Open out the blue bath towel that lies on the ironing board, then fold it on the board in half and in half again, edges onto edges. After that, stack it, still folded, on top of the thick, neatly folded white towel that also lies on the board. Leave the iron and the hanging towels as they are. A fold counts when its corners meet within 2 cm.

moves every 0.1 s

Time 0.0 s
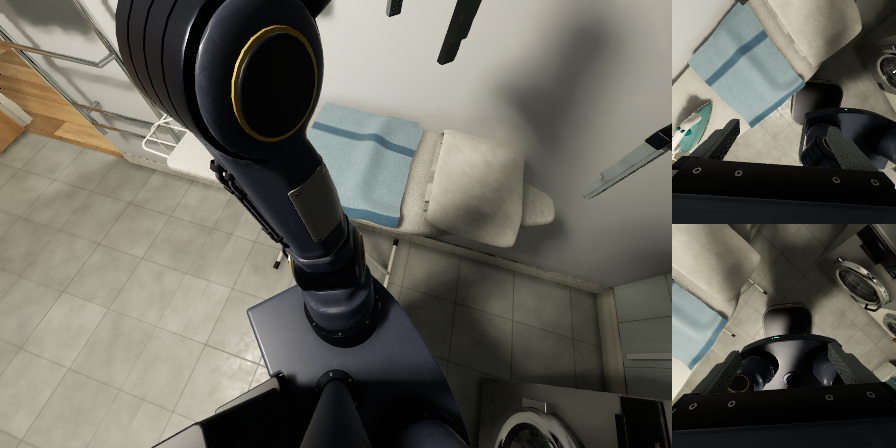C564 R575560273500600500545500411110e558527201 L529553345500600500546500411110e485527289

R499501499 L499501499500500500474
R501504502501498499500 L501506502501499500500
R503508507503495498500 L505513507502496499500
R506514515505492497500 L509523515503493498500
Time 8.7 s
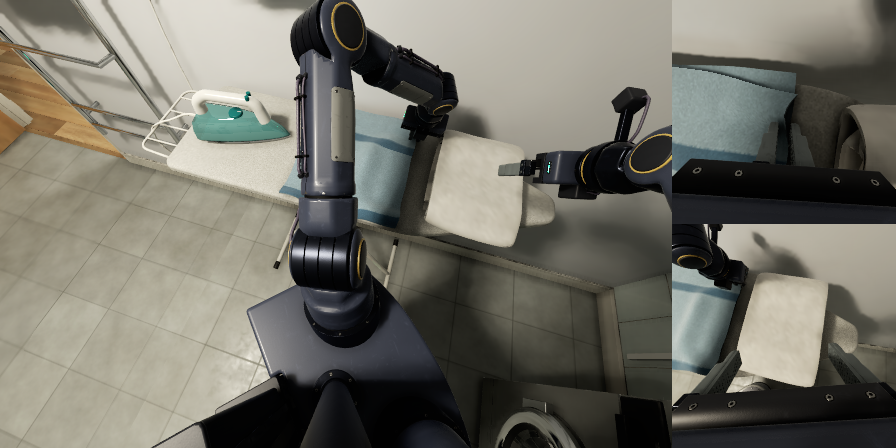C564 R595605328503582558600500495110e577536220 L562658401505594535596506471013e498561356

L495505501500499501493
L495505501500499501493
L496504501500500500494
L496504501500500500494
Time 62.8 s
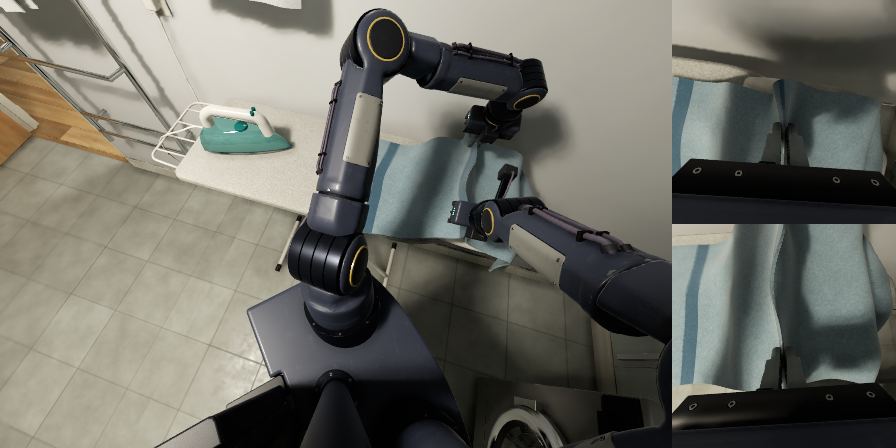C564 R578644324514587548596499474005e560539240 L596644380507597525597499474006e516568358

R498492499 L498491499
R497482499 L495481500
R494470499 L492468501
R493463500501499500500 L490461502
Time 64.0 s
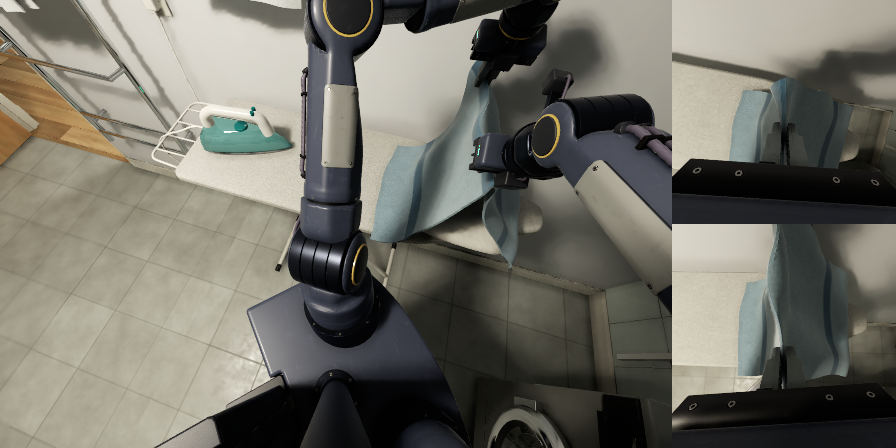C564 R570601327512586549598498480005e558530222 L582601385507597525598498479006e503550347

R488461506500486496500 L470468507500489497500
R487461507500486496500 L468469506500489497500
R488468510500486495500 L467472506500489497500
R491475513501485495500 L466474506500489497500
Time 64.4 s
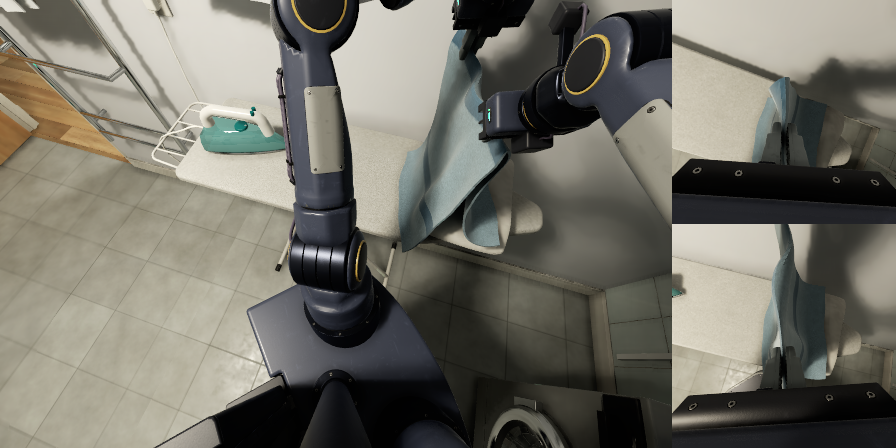C564 R564583331506586551600491503005e559531222 L567586389508596526600493497006e494544339

R493483514502485494500 L466478506500488496500
R495489512503485493500 L468483505501487495500
R496492512503485493500 L467488505502485494500
R496493513503485493500 L467491505503484493500
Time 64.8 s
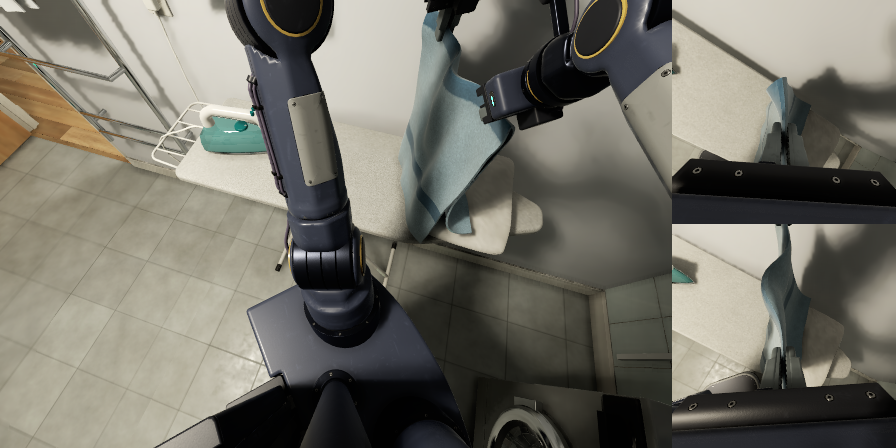C564 R563578337503584554595481524005e561533226 L553579392510595530597484517006e487537328

R496495514503485493500 L468493505503484493500
R496496515503485493500 L466494505503484493500
R496496515503485493500 L466494505503485492500
R497496515503485493500 L465494506503485492500
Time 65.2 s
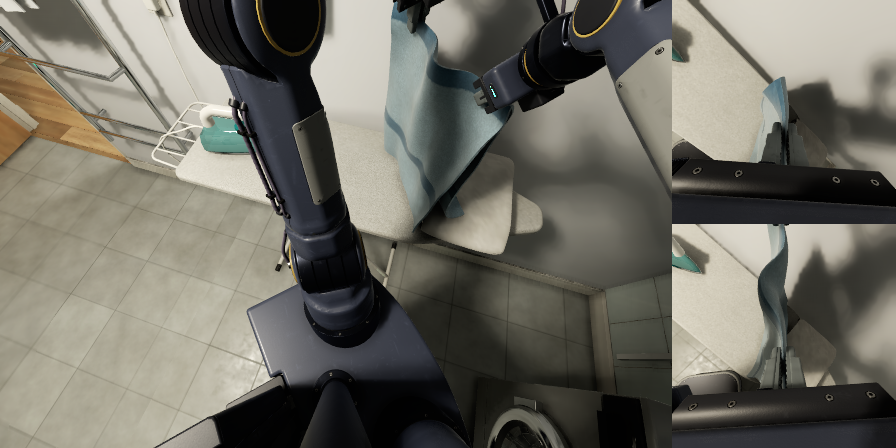C564 R561576345499582557585471544005e563535232 L539576395513592536588472538006e485530312

R497497515504485493500 L465495505503484493500
R496498515504485493500 L467496505503485493500
R496498517505486492500 L469497505504485493500e511494476
R496497520508488492500 L472498505505486492500e512495477
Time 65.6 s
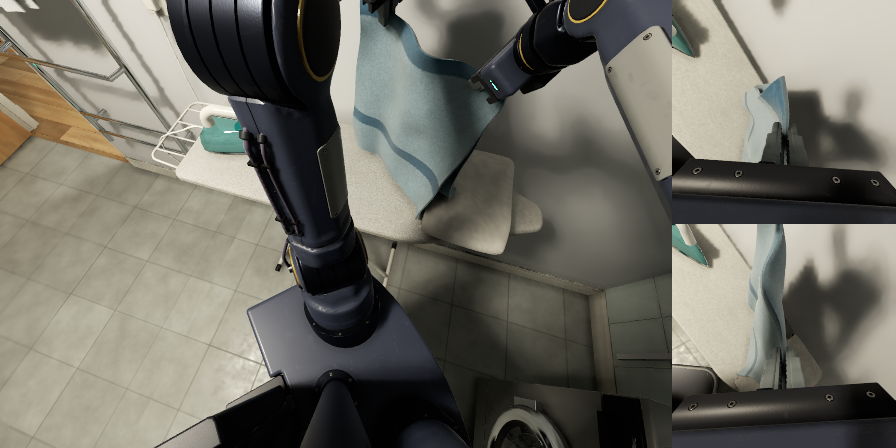C564 R560575353495578562571459558005e565539238 L525575398514589544574461555006e488527300

R497498521509489492500 L477499504507487492490
R497500521510488493500 L480499503509487492500
R496500522510488493500 L480500503510488493500
R496501522510489492500 L480500504510488493500
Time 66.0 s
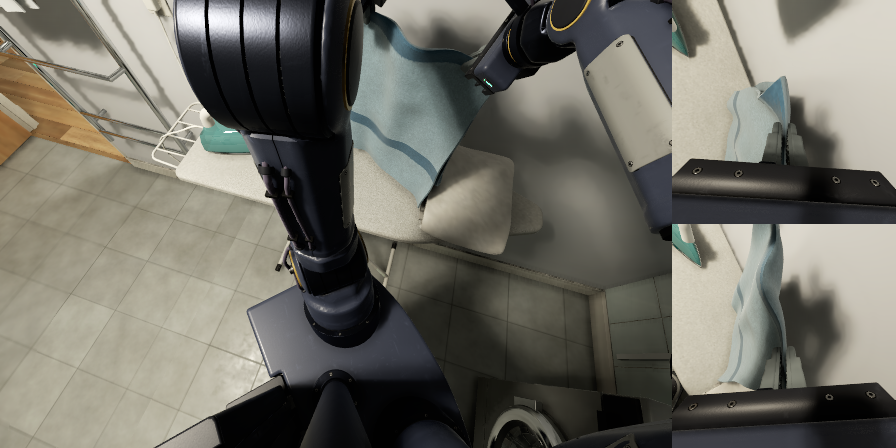C564 R559575363491570571555444562005e567542242 L516575400514581558558446561005e492526290

R496501522510489492500 L480501504510487492500
R496501521510488493500 L480501504510487492500
R497501521510488493500 L480501503511488492500
R497501521510489492500 L480501503511488492500
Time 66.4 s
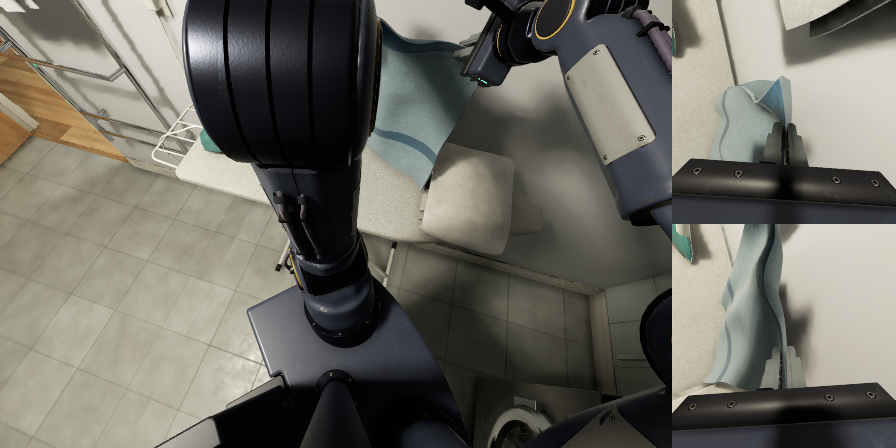C564 R558575373486561578538430561005e569548248 L508575403511569571540431561005e495526284

R495501523510489492500 L480501504510488492500
R495501525510489493500 L481501506510488493500
R496503527510490495500 L485502509511489494500
R497503526510491496500 L489502510510490496500
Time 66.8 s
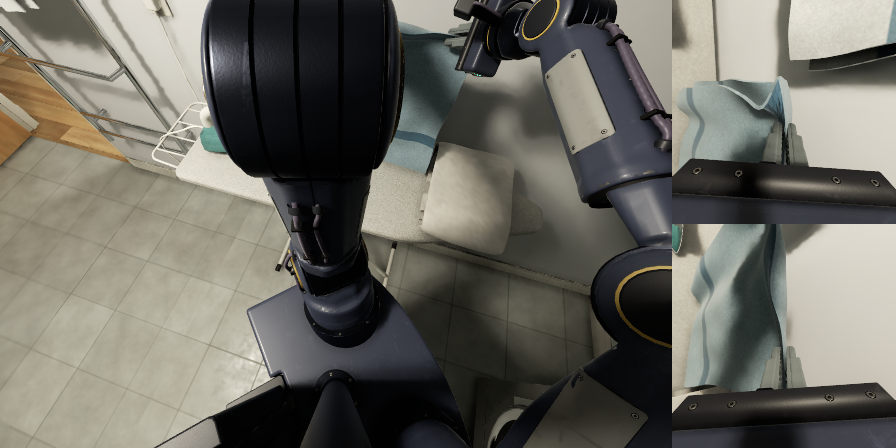C564 R556576385478552583522420556005e571557257 L501576406505557582523419555005e497526281

R498502521508493497500 L492502508508493497500
R499502514506495498500 L493502505506495497500
R499501506504498499500 L496501502504497498500
hold
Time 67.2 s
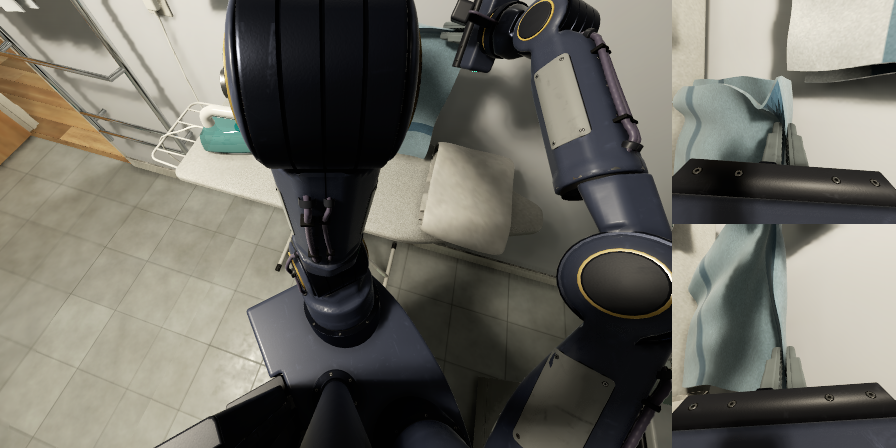C564 R555577391474546585517415551005e571565263 L499577409501551586517415550005e499526283

hold
hold
hold
hold
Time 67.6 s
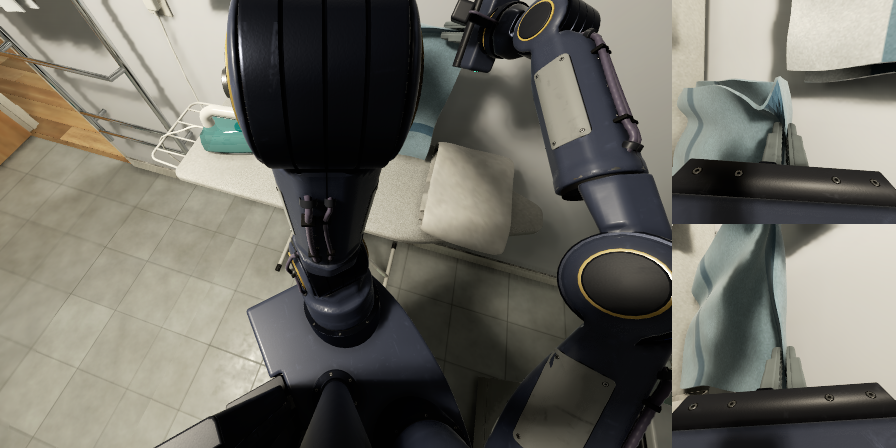C564 R556577390475546585517415551005e571565263 L499577409501551586517415550005e500526283

R499500498
R499499498501500499500
hold
hold
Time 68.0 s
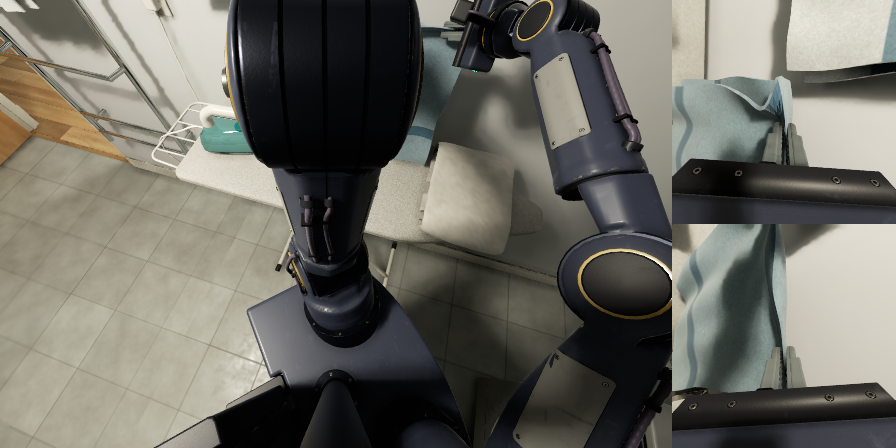C564 R556576391475546585516415550005e571565263 L499577409501551586517415550005e499526283

hold
R499500498
hold
hold
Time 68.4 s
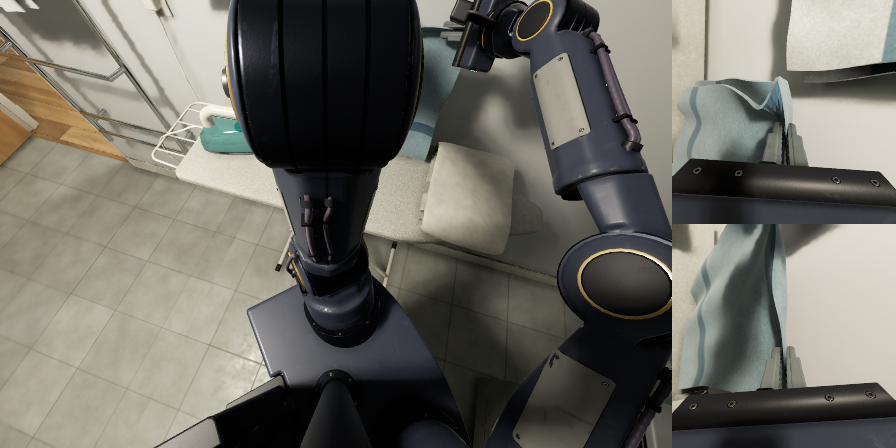C564 R555576391475546585516415550005e571565263 L499577409501551586517415550005e500526283

hold
hold
hold
hold
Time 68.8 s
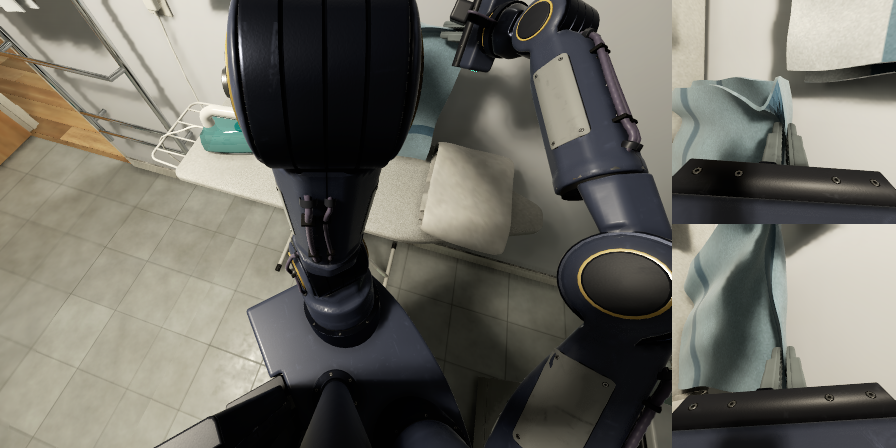C564 R555576391475546585516415550005e571565263 L499577409501551586517415550005e500526283

hold
hold
hold
hold
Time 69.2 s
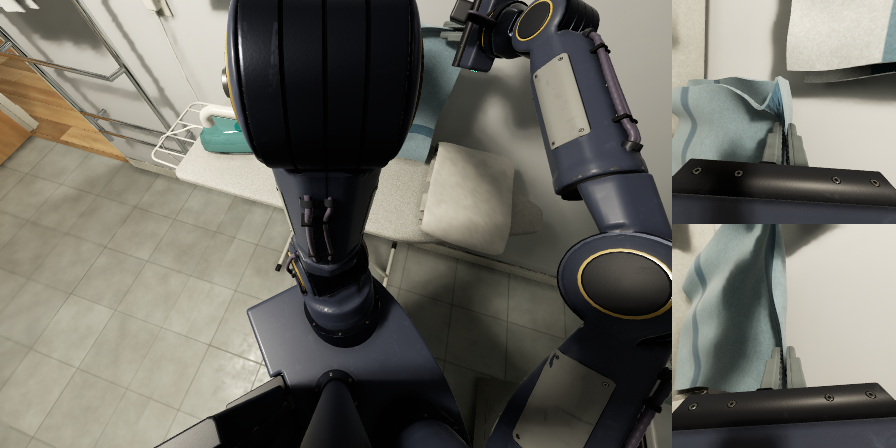C564 R555576391475546585516415550005e571565263 L499577409501551586517415550005e500526283

hold
hold
hold
hold
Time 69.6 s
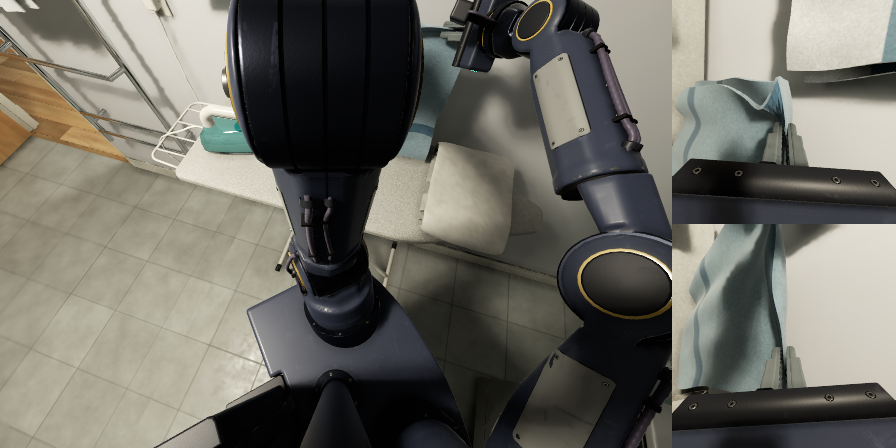C564 R555576391475546585516415550005e571565263 L499577409501551586517415550005e500526283

hold
hold
hold
hold
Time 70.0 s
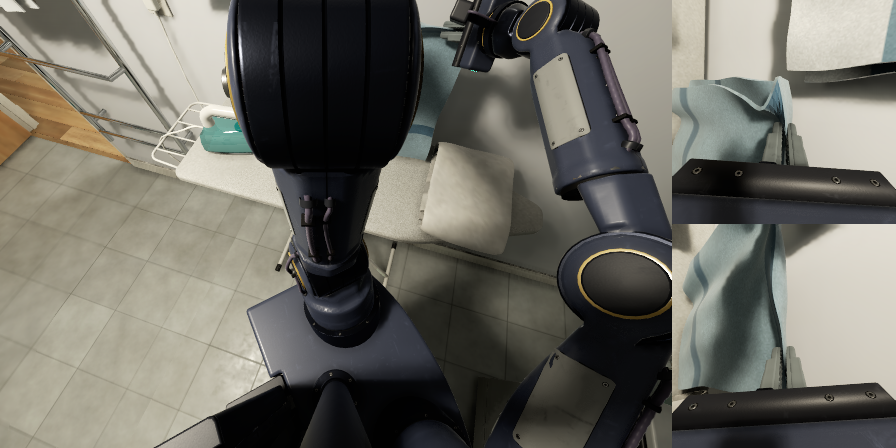C564 R555576391475546585516415550005e571565263 L499577409501551586517415550005e500526283

hold
hold
hold
hold
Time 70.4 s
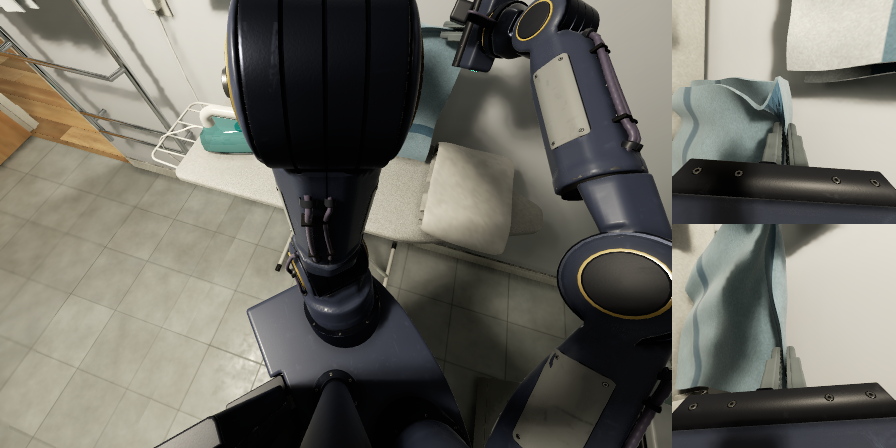C564 R555576391475546585516415550005e571565263 L499577409501551586517415550005e500526283

hold
hold
hold
hold
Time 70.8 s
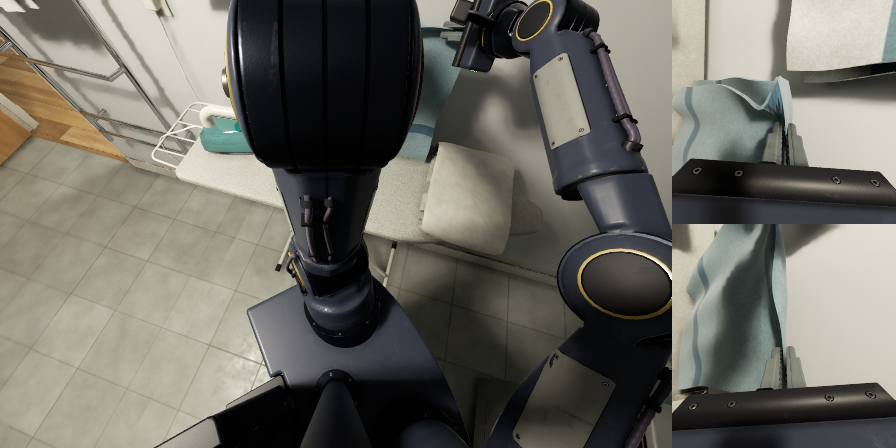C564 R555576391475546585516415550005e571565263 L499577409501551586517415550005e500526283

hold
hold
hold
hold
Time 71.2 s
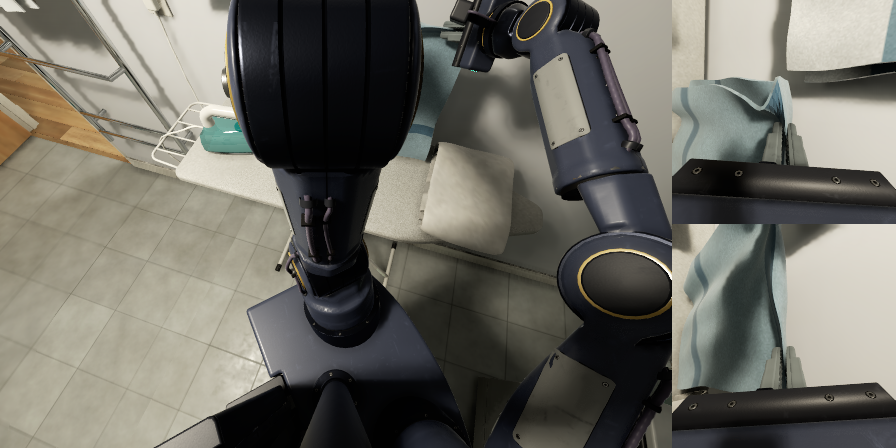C564 R555576391475546585516415550005e571565263 L499577409501551586517415550005e500526283

hold
hold
hold
hold
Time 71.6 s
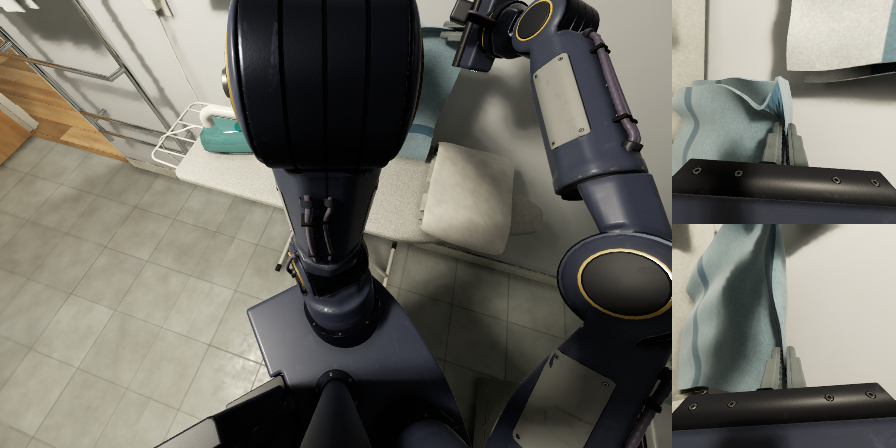C564 R555576391475546585516415550005e571565263 L499577409501551586517415550005e500526283

hold
hold
R496508493497500501500 L496507494497500501500
R493515488493500502500 L492515489493500502500
R489521480489500503500 L489520480489499503500
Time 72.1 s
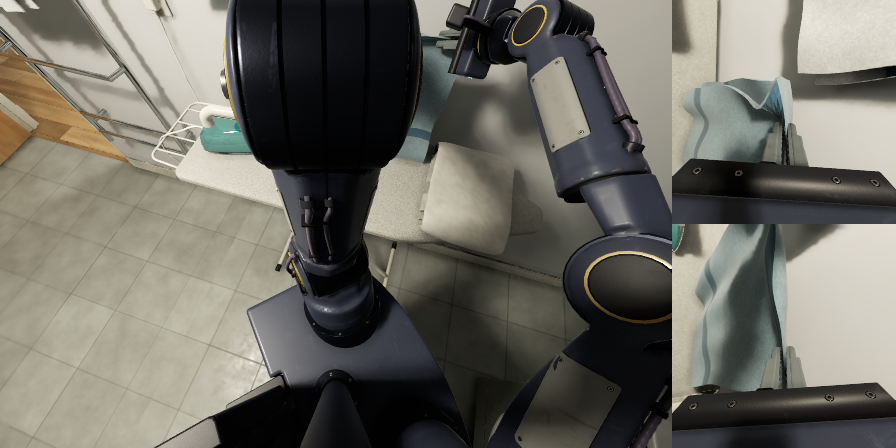C564 R553581388474551582518419556005e571563262 L497581406500557582519419556005e499526283

R487522473485499504500 L487522473485499504500
R487519465483499505500 L486518466483500505500
R486514461482500506500 L486515461483500506500
R486511459483500505500 L487511459483500506500
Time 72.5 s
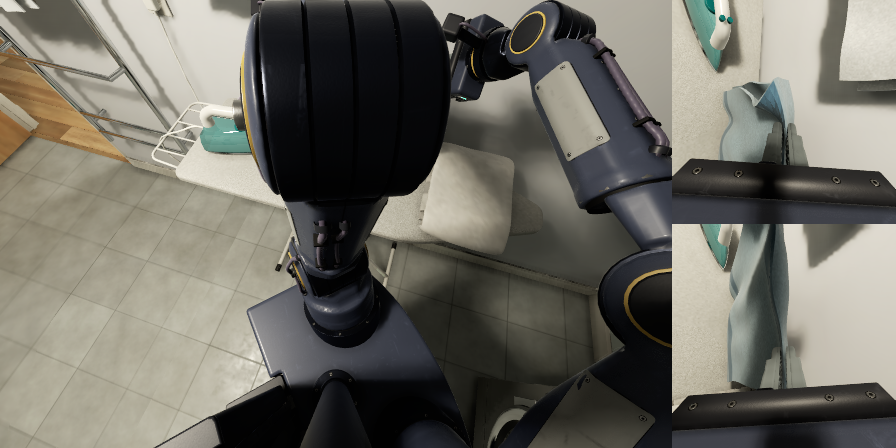C564 R548588373469567568524437574005e573557257 L491588392494575566525437573005e502526278

R487511458482500505500 L486511458482500505500
R488512460483500505500 L487512461483500505500
R487515461482499505500 L487514462483500506500
R489519463483499505500 L488519463483500506500
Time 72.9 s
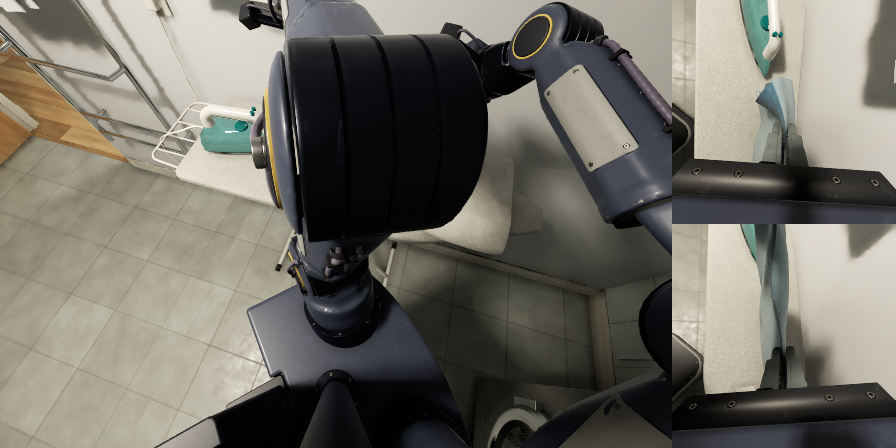C564 R543593359464578552527456585005e574552251 L486593378489586549528456585005e505527273

R489523464483500506500 L488523465482500506500
R489526465482500506500 L489526466482500505500e507500507
R489528467482500505500 L490528467483500505500
R491530472484500505500 L491530471485499505500
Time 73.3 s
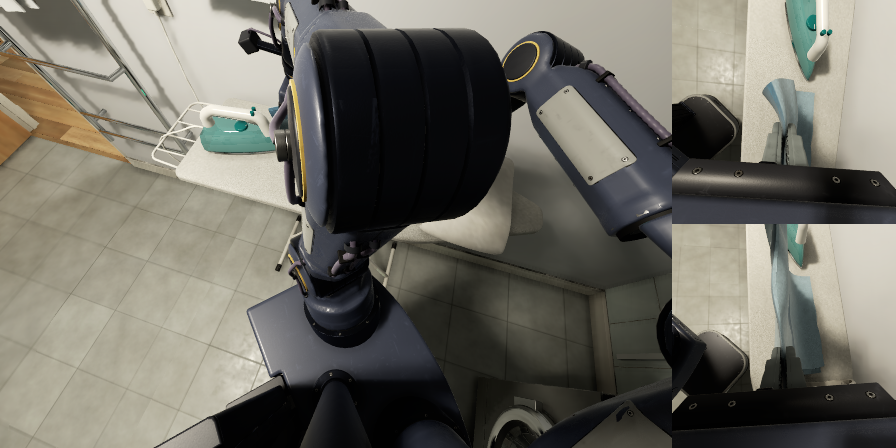C564 R538603345457585531530481593005e576551249 L482603364481595526531481593005e507527274

R493533477487500504500 L493532477487500504500
R496536486491499503500 L495535487491500503500
R498538493494499502500 L497538494494500502500
R500536498496500501500 L499536498496500501500
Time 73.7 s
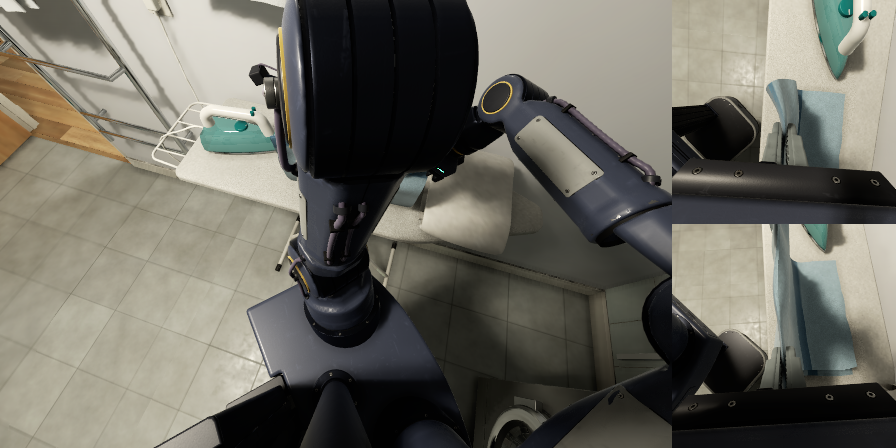C564 R536618339453586519530496595005e578556252 L480618358477597512531496595005e505526282

R500533498497500500500 L500532498497500501500
R500525498498500500500 L500525498
R500517498 L500517498499500501500
R500509498499500501500 L500510498
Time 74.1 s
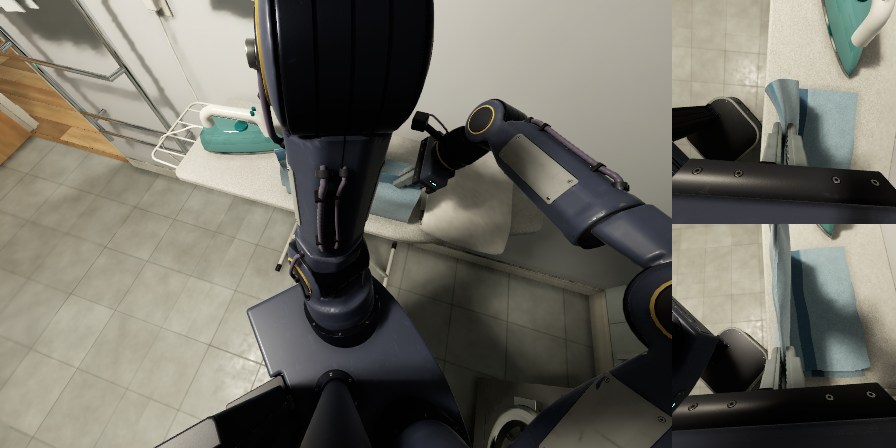C564 R536629339453587516530499595005e580560255 L480629357476597509531499595005e502526290

hold
hold
hold
L499500499499500500500
hold
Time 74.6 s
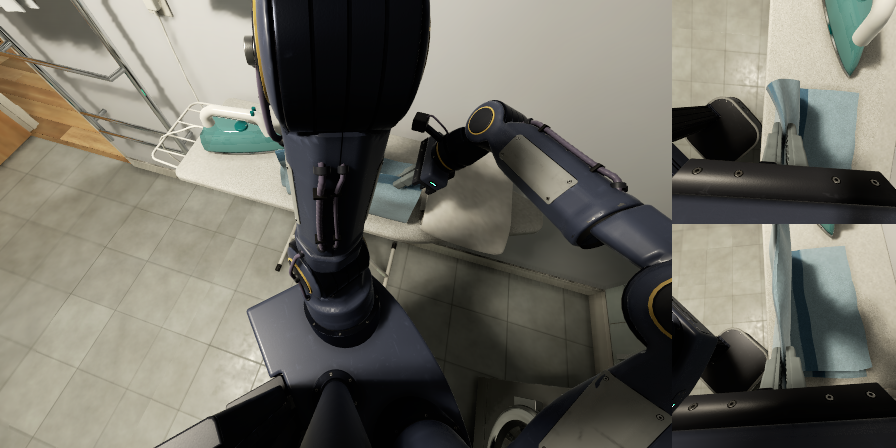C564 R537630339452586516530500595005e580560255 L480630357475597509531499595005e501526291

R499501499499500500500
hold
hold
hold
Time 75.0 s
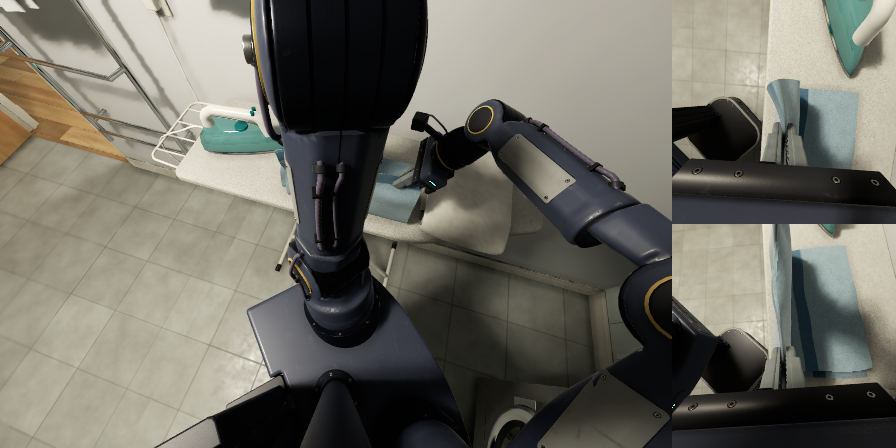C564 R536630339452586515530500595005e580561255 L480630358475597508531500595005e501526291

hold
hold
hold
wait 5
R500506500501501500500 L500506501501500500500
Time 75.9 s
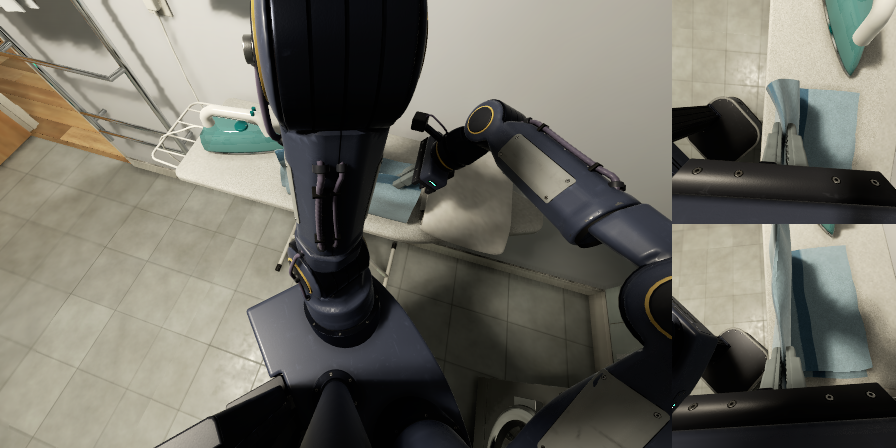C564 R536630339452586515530500595005e580560255 L480630358475597508531500595005e501526291

R501512502503501499500 L501513504503501499500
R502519505504501498500 L503520508504501498500
R503524508505501498500 L504525512506502498500
R504526510506502498500 L504526514507502498500
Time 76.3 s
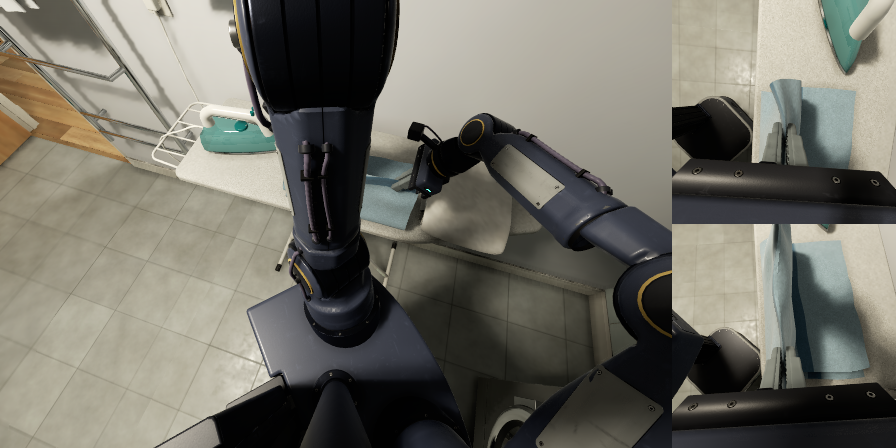C564 R537637342454586521532494595005e581563257 L481638361478596514533494594005e497526298

R505526512507502498500 L505526516507502498500
R505523515508502497500 L506523518508502498500
R506522518509502496500 L507521522510502497500
R506518520510502496500 L508518524510502496500
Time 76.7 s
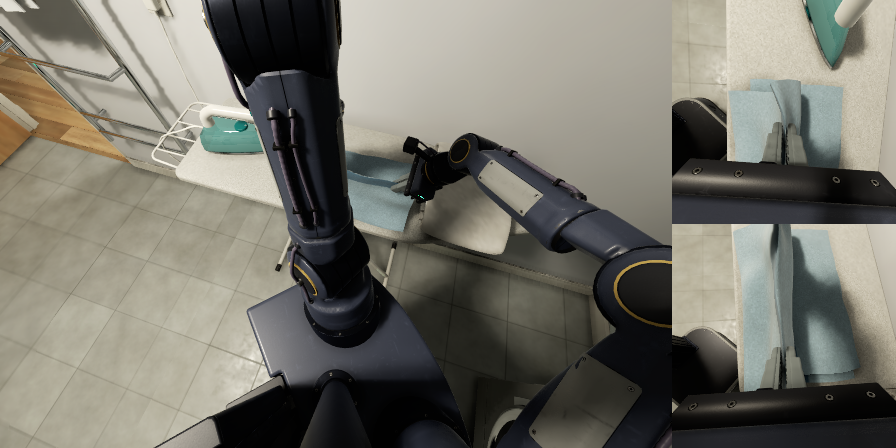C564 R540648348458585531534483593005e581568260 L484648370481595525535482592005e488529309

R507517521511502496500 L509516525510502496500
R508515523511503496500 L509515526510502496500
R508514523510503496500 L509514526510502496500
R508514523508502497500 L509515526508501497500
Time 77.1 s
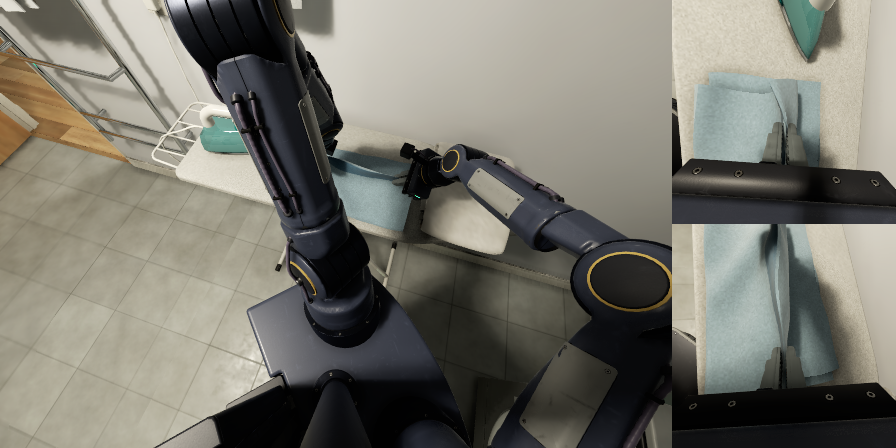C564 R543654357463583543535470588005e580573263 L487654380487592537536470588005e477535320

R508514523506501498500 L509515525506501498500
R507512521 L507513523
R506510518 L505512519502500500500
R505508513 L504510514
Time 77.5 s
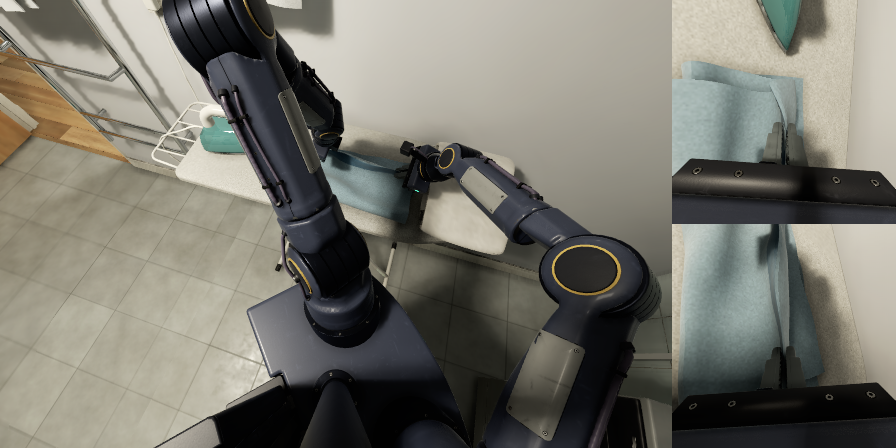C564 R546660368466581548535464586005e579582268 L491661391490590542536464586005e470544331

R503505509 L503507509
R501503504 L501503504e494507505
L500501501
hold
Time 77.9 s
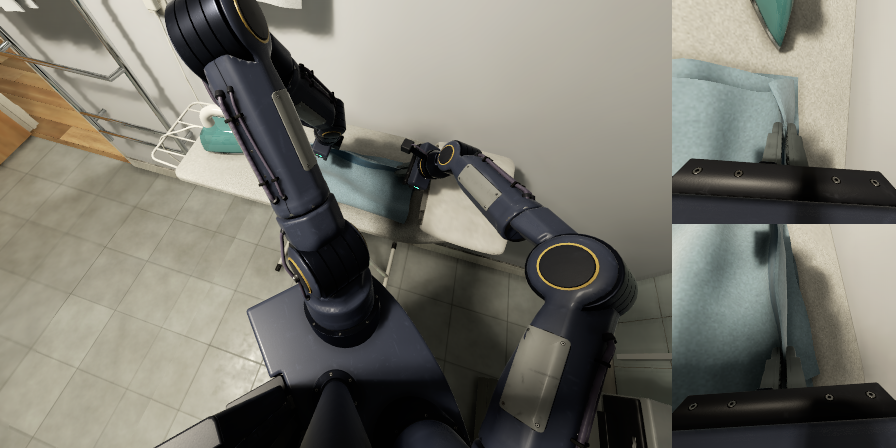C564 R547661371466581548536463586005e578585270 L492663394490590543536463586005e468547334

hold
R500500499501500500500 L500500499501500500500
hold
L499500499501500500540
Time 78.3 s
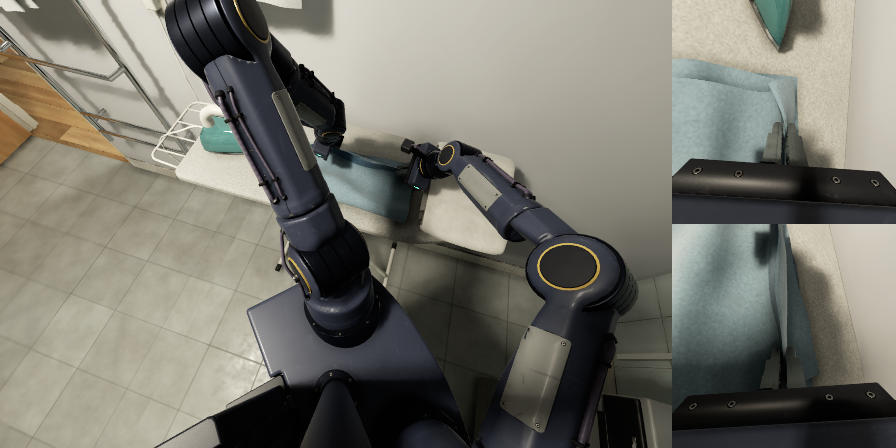C564 R547661371466580549536463586005e578585270 L492663394490590543536463586005e468547334

L499500499501500500540
L499501499501500500540
L500501499500500499540
L500500499500500499540
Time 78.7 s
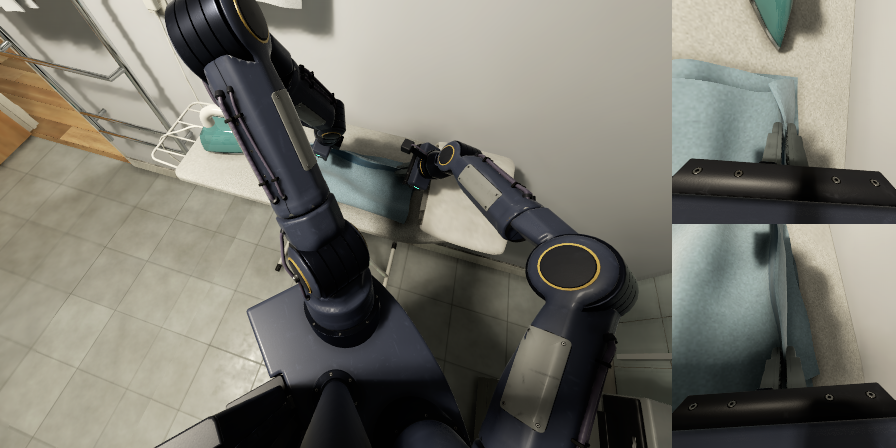C564 R547661371466580549536463586005e578585270 L492663394490590543536463585005e468547334

L499499499501500500540
L499500498501500500540
L500501499501500500540
L500500499500500500540
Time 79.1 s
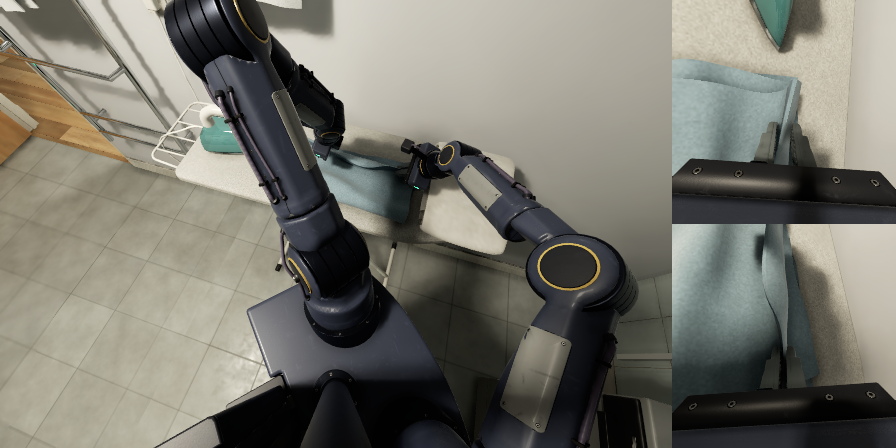C564 R547661371466580549536463586005e578585270 L492663394490590543536463585017e468547334

L500500499500500500540
L499500499500500500531
hold
hold
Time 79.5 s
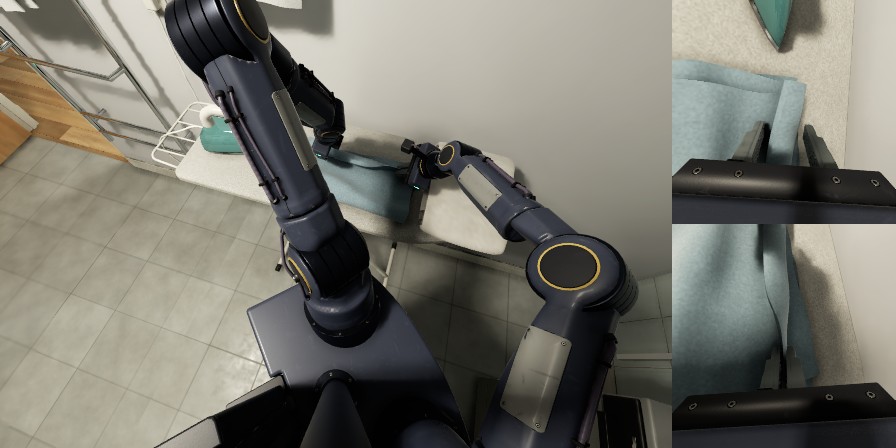C564 R547661371466580549536463586005e578585270 L492663394490590543536463585056e468547334

L500501498
hold
hold
hold
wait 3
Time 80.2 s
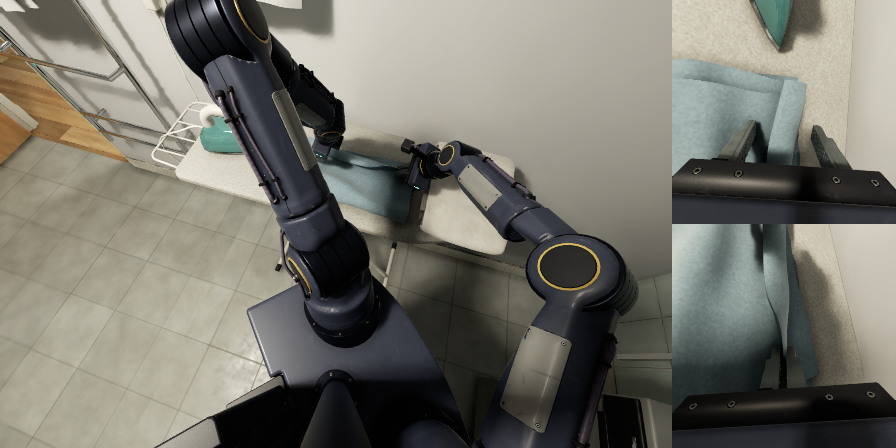C564 R547661371466580549536463586005e578585270 L492663394490590543536463585070e468547334

L500495499
L500486500501500500500
L502476502500500500500
L507468503498500499500
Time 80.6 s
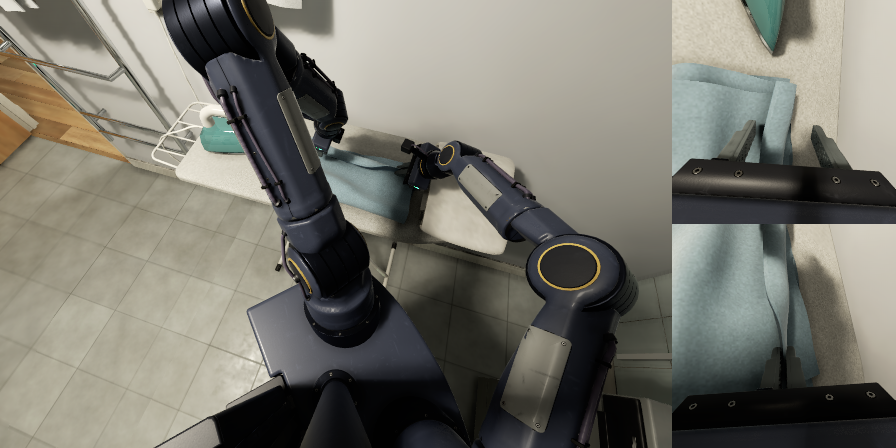C564 R547661371466580549536463586005e578585270 L493657395490590543536463585070e471543330

L512471503495500497500
L517483502491500494500
L520494501487500493500
L524497501486500492500e482517516
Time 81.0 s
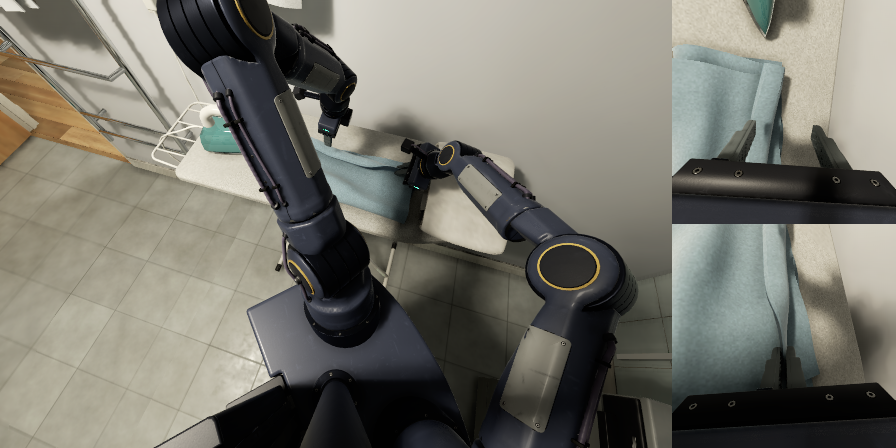C564 R547661371466580549536463586005e578585270 L501648397498596529534473590070e471541328

L526498500486500491500
L525499499486499492500
L527500497486500492500
L528502496487501492500
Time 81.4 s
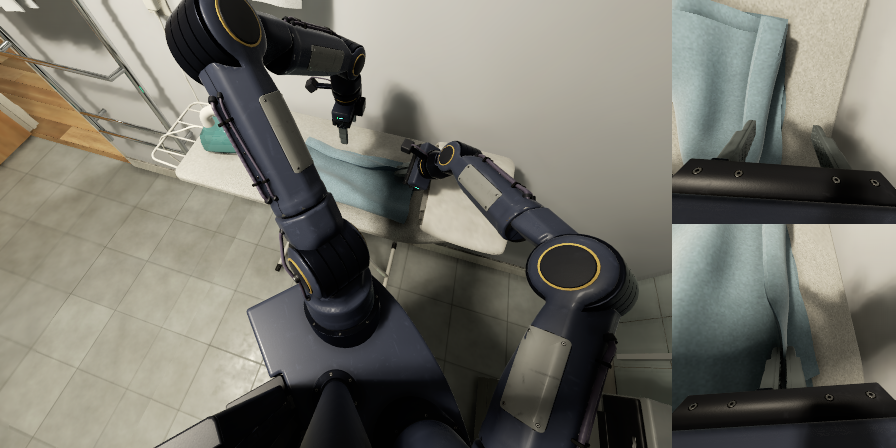C564 R547661371466580549536463586005e578585270 L512648396510599508531489594070e465550336

L530505494487501491500
L532509491488501490500e494528524
L533511489488502490500
L530511489489502491500
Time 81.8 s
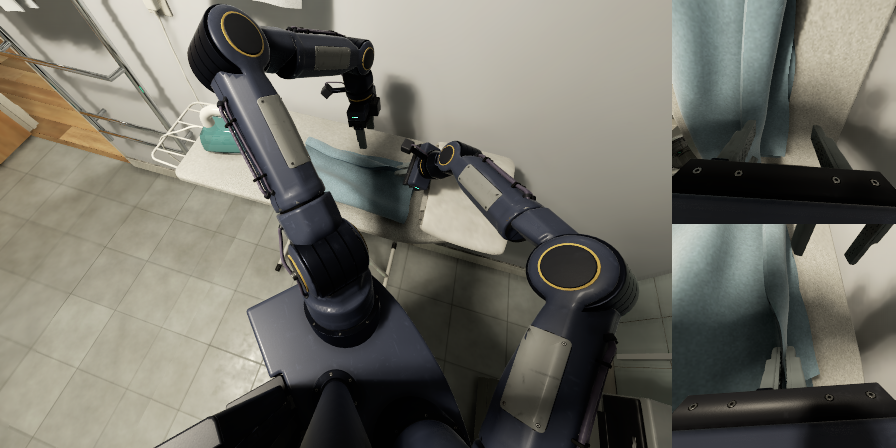C564 R547661371466580549536463586005e578585270 L526651393523597490533502594070e463561346

L525509490492501493500
L518507492494501495500
L511504494496501496500
L504502497
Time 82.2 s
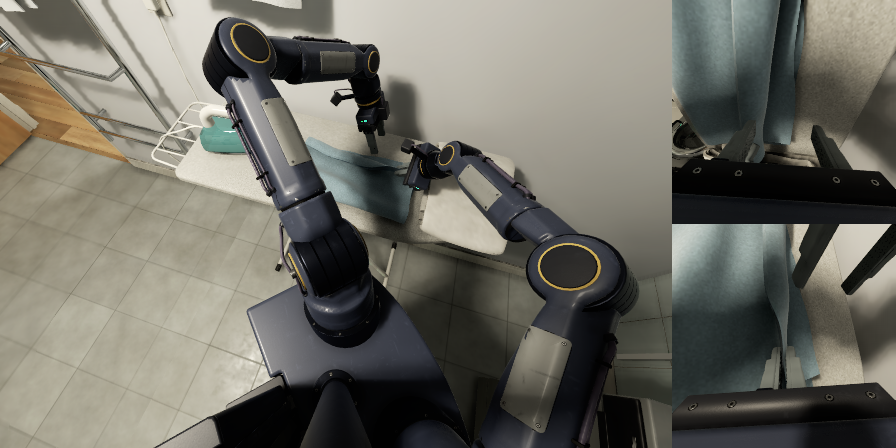C564 R547661371466580549536463586005e578585270 L533654390529594481534508594070e464567351

hold
hold
hold
L501504498500500500460
L502508497500500500460
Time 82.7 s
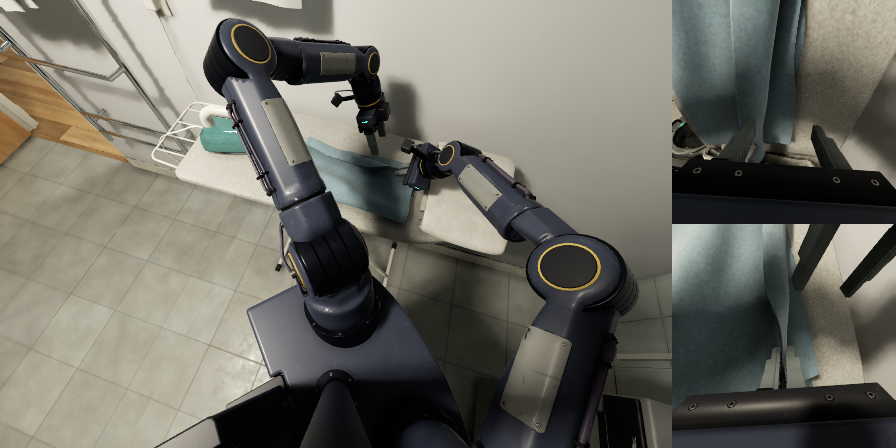C564 R547661371466580549536463586005e578585270 L534655390530594481534508594070e464568352

L504513496500500500460
L505516496e501509506
L505520495500500500460e500512507
L504522496501500500460e501513508
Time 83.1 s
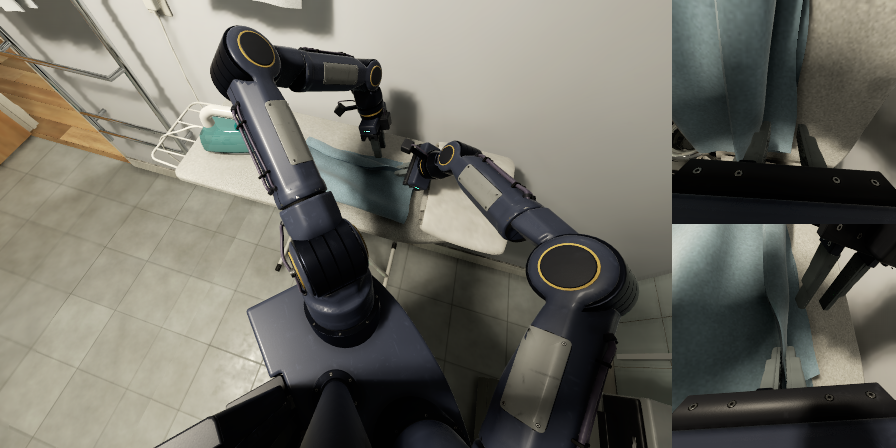C564 R547661371466580549536463586005e578585270 L536662389530594481534508594028e465572354

L503520497501500500468
L502517497
L500513498
L500508498
